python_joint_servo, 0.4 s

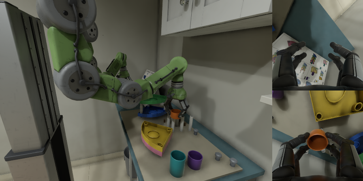R joints -22 1 53 57 133 131 30, 527 -9 149, 9 5 -99, -57 82 -1, 40, tips 19 -28 146, 18 28 146, -18 26 146, -18 -26 146. L joints 51 -6 38 91 125 145 24, 357 527 168, 16 14 -98, -66 75 0, 66, tips 18 41 147, 18 -41 147, -18 -41 147, -18 41 147. Torso joints 843. Base. Camera 147 -586 478, 25 92 -29, 96 -26 0
right.servo_j([-0.392, 0.011, 0.920, 0.987, 2.323, 2.288, 0.525])
right.gripper.move(0.040)
right.move_thumb(0.019, -0.028, 0.146)
right.move_index(0.018, 0.028, 0.146)
right.move_middle(-0.018, 0.026, 0.146)
right.move_ring(-0.018, -0.026, 0.146)
left.servo_j([0.894, -0.104, 0.658, 1.593, 2.178, 2.523, 0.415])
left.gripper.move(0.066)
left.move_thumb(0.018, 0.041, 0.147)
left.move_index(0.018, -0.041, 0.147)
left.move_middle(-0.018, -0.041, 0.147)
left.move_ring(-0.018, 0.041, 0.147)
torso.move(0.843)
base.move(0.000, 0.000, 0.000)

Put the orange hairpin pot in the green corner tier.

right.servo_j([-0.561, 0.176, 0.888, 0.886, 2.293, 2.340, 0.561])
right.gripper.move(0.025)
right.move_thumb(0.018, -0.012, 0.141)
right.move_index(0.018, 0.006, 0.139)
right.move_middle(-0.018, 0.005, 0.138)
right.move_ring(-0.018, -0.005, 0.139)
left.move_thumb(0.019, 0.041, 0.147)
